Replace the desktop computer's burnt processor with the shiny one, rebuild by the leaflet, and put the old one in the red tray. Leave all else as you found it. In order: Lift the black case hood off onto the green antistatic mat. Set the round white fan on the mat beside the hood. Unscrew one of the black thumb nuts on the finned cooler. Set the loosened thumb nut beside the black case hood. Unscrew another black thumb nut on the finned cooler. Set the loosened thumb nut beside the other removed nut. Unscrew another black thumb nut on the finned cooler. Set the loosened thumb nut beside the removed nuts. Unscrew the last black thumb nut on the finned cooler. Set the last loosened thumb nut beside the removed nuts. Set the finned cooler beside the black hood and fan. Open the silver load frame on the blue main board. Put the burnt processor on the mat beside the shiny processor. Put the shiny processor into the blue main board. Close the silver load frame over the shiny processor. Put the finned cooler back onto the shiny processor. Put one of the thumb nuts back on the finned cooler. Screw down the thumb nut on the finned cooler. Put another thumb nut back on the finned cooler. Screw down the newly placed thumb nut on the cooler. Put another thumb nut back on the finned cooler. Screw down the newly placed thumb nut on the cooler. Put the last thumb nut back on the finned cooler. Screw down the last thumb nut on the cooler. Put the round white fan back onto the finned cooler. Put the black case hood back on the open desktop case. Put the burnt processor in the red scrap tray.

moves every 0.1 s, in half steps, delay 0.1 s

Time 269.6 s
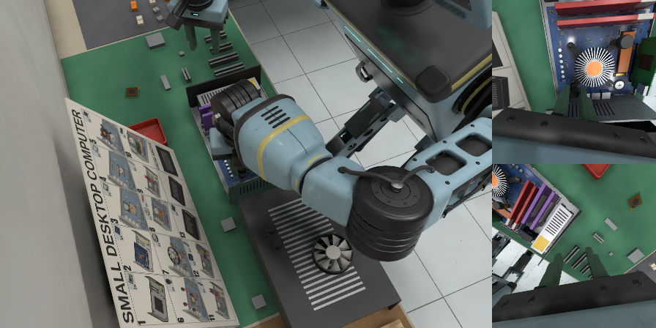C559 R471675430501600500403501526043e475626507 L492700365500600500600500493017e542631308

L500500500500618500496
L500500500500620500500e500506497
L500500500500622500500
L500500500500620500500
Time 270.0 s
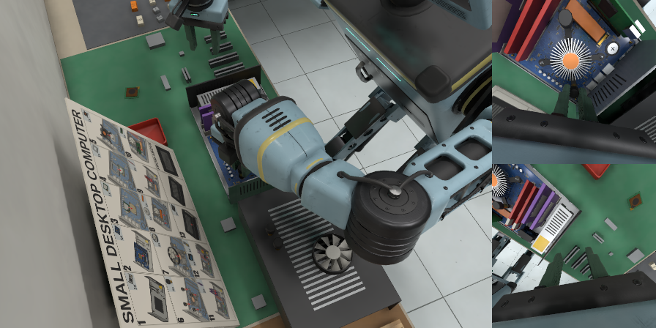C559 R471675430501600500403501526043e475626507 L492700365500600500558500418017e542633307

L500500500500620500500e503512494
L501500499500620500500
L500500500500620500500e500504500
L500500500500620500500
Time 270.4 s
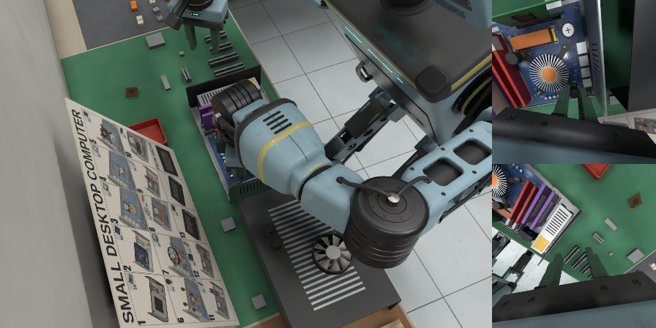C559 R471675430501600500403501526043e475626507 L492700365500600500473500404017e542635307

L501502499500622500500
L501502499500620500500e501510496
L501502499500618500500
L500502500500616500500e500502500
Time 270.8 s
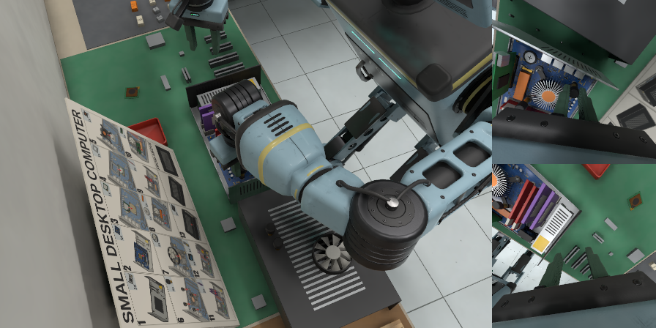C559 R471676430501600500403501526043e475626507 L492700365500600500408500460017e542637306

L500502500500618500500
L500502500500618500500
L501502499500620500500
L501502499500622500500e499502501
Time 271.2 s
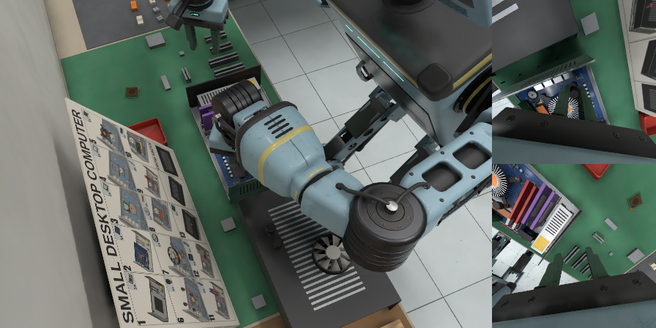C559 R471675430501600500403501526043e475626507 L492700365500600500411500545017e542639306

L501502499500620500500
L500502500500616500500
L501502499500614500500
L501502499500614500500e499500501
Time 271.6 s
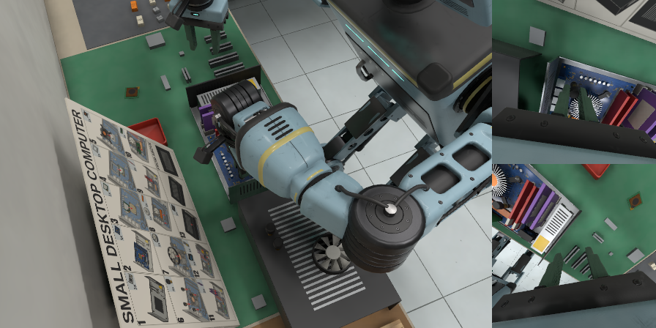C559 R471675430501600500403501526043e475626507 L492700365500600500477500597017e542640306

L501502499500614500500
L501504499500614500500
L501504499500586500500
L501504499500540500500
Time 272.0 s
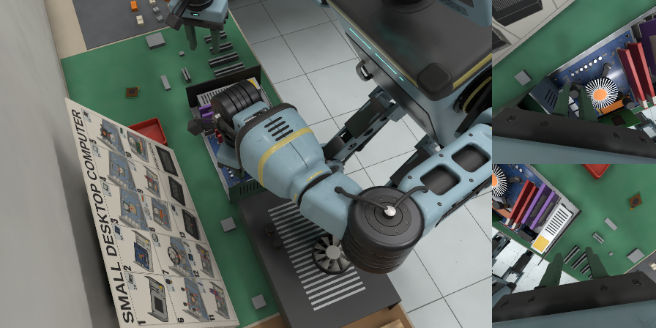C559 R471675430501600500403501526043e475626507 L492700365500600500551500586017e542641306

L501504499500510500500
hold
L500500500
hold
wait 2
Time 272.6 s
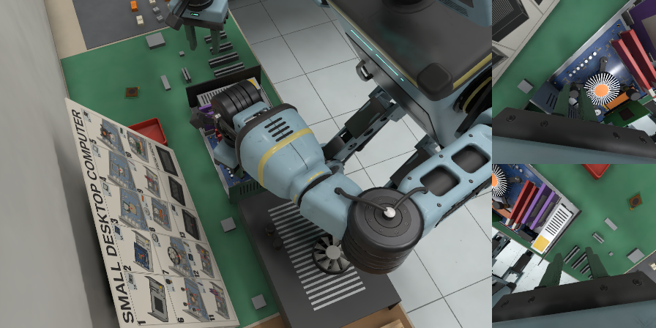C559 R471675430501600500403501526043e475626507 L492700365500600500555500583017e542641306

hold
L500500500500482500515
L500502500500462500506
L500502500500430500500
L500500500500402500500e500494500
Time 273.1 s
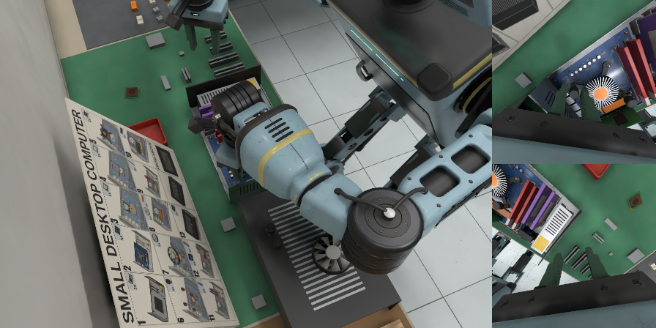C559 R471675430501600500403501526043e475626507 L492700365500600500529500596023e542642306

L500500500500388500500
L500500500500386500500
L500500500500384500500e500496500
L500500500500380500500
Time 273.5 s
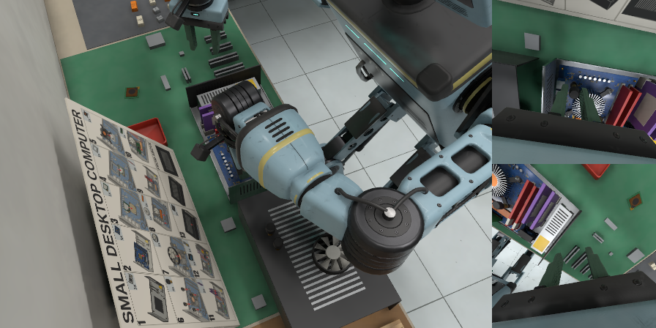C559 R471675430501600500403501526043e475626507 L492700365500600500448500585023e542641306

L500500500500382500500
L500500500500384500500e500496500
L500500500500384500500
L500500500500386500500e500494500
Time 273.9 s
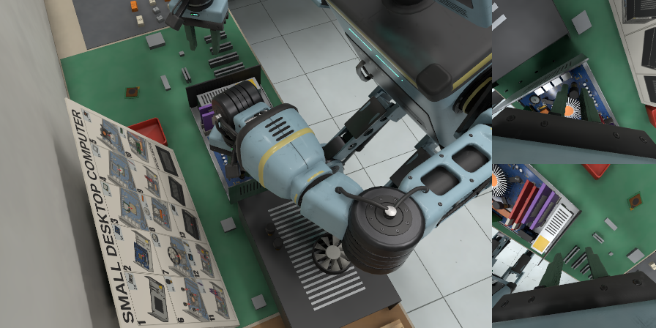C559 R471675430501600500403501526043e475626507 L492700365499600500404499526023e542640306

L500500500501384499500
L500500500501384499500e499490504
L500500500500386500500
L500500500500386500500
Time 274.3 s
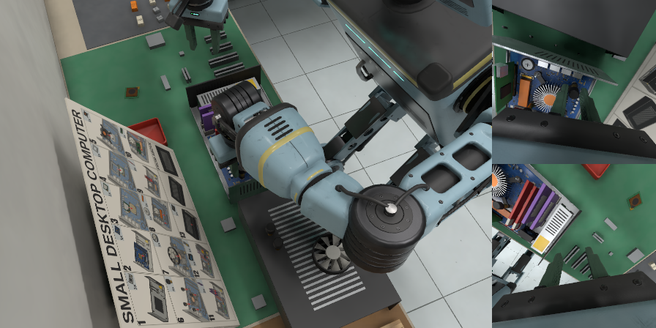C559 R471675430501600500403501526043e475625507 L492700365499600500423500436023e542638306

L503504500500384500500e499498501
L500498500500384500500
L500500500500384500500
L500500500500386500500e499494501
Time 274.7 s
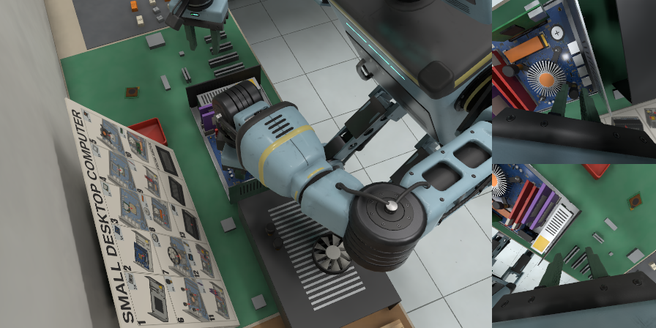C559 R471675430501600500403501526043e475625507 L492700365500600500497500400023e542638306

L500500500500384500500
L500498500500382500500e501492499
L500498500500380500500
L500500500500378500500e500488503
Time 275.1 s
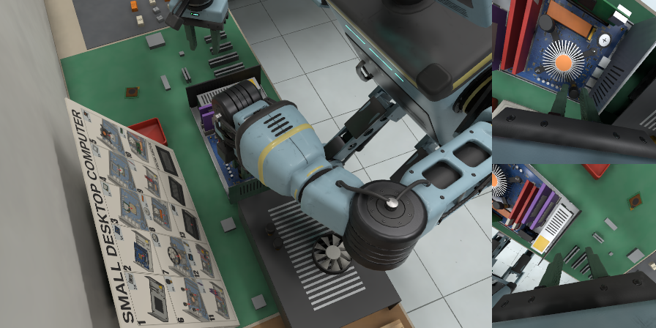C559 R471675430501600500403501526043e475626507 L492700365500600499575500434023e542637307

L500500500500380500500
L500500500501380501500
L500502500500396500500e500496500
L500498500500438500500
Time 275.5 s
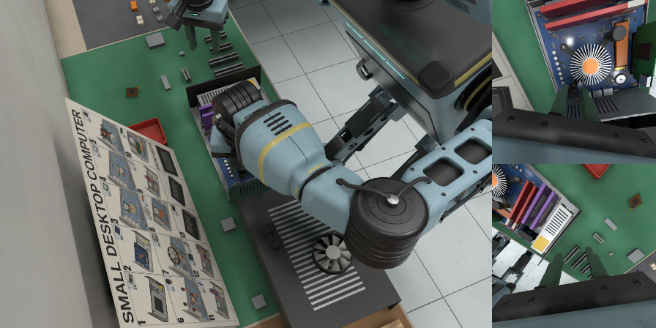C559 R471675430501600500403501526043e475625507 L492700365500600500599500513023e542635307

hold
hold
hold
L499502499500516500488
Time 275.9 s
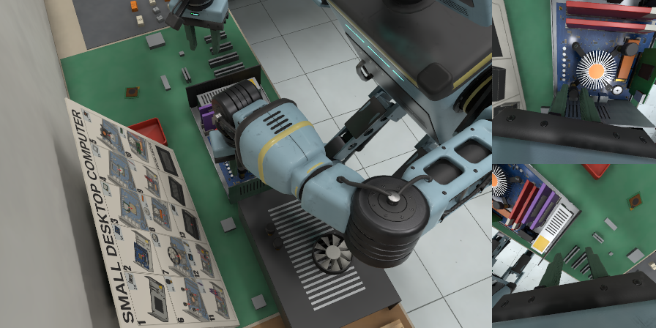C559 R471675430501600500403501526043e475626507 L492700365500600500598500521023e542635307

L499500499500538500500
L500500500500570500500
L500500500500598500500e499502501
L500500500500614500500
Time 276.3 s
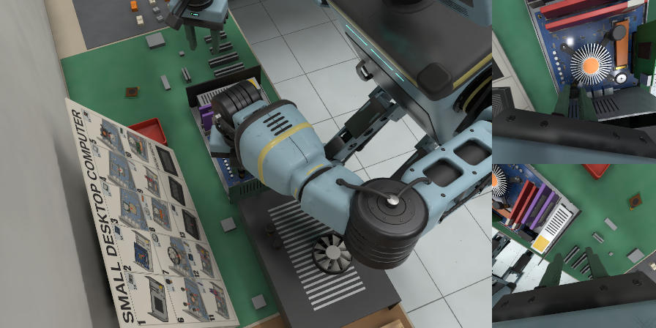C559 R471675430501600500403501526043e475625507 L492700365500600500597500474017e542636307

L500500500500620500500
L500500500500618500500e500504500
L500500500500616500500
L500500500500616500500
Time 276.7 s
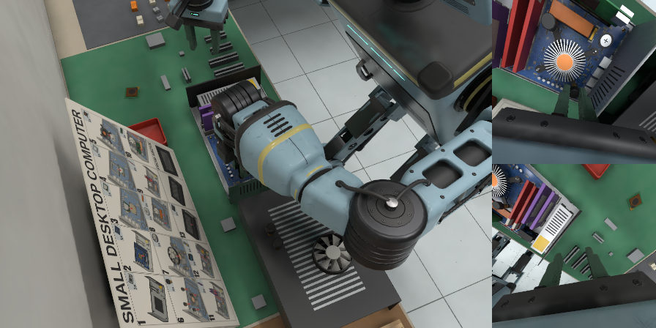C559 R471675430501600500403501526043e475625507 L492700365500600500541500409017e542637307

L503500500500618500500
L503500500500620500500e500504497
L503500500500620500500
L503500500500618500500e500502500
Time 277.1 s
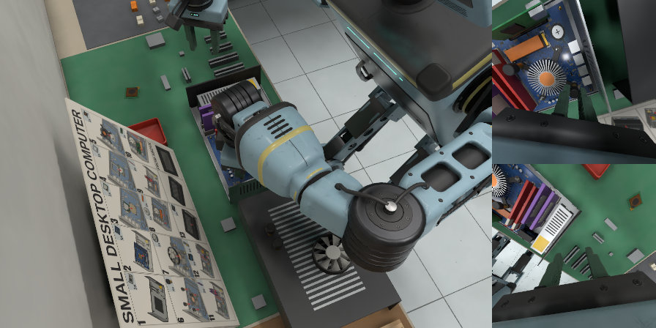C559 R471676430501600500403501526043e475627507 L492700365500600500456500410017e542639306

L501500499500616500500
L501500499500616500500
L501500499500614500500e499500501
L501500499500616500500
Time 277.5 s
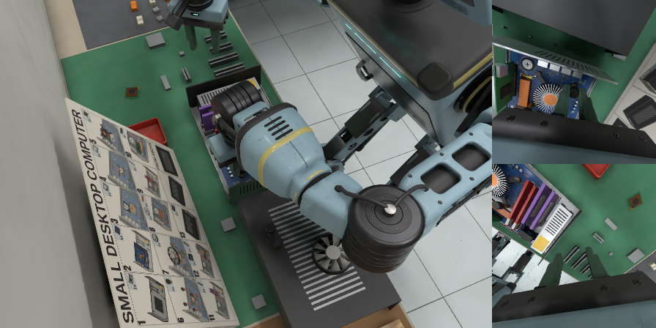C559 R471675430501600500403501526043e475625507 L492700365500600500403500474017e542639306

L501500499500616500500
L501500499500616500500e500502500
L501500499500614500500
L501500499500614500500
